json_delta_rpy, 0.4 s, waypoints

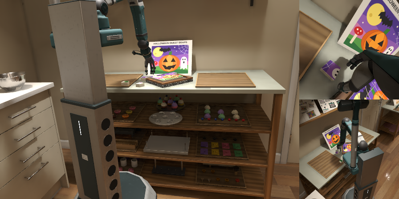R 558 52 60, -14 0 -99, 99 6 -14, 55, tips 15 11 124, 21 82 126, 4 82 125. Base. Camera -831 -954 402, 77 56 -31, 57 -82 -6

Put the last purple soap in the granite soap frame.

{"arm": {"position": {"x": -2.3, "y": 21.6, "z": -4.5}, "rotation": {"roll": 0.2, "pitch": -0.2, "yaw": 2.2}, "grip": 0.59, "thumb": {"thumb_x": 0.0, "thumb_y": -0.3, "thumb_z": 0.0}, "index": {"index_x": 0.0, "index_y": 0.2, "index_z": 0.0}, "middle": {"middle_x": 0.0, "middle_y": -0.4, "middle_z": 0.0}}}
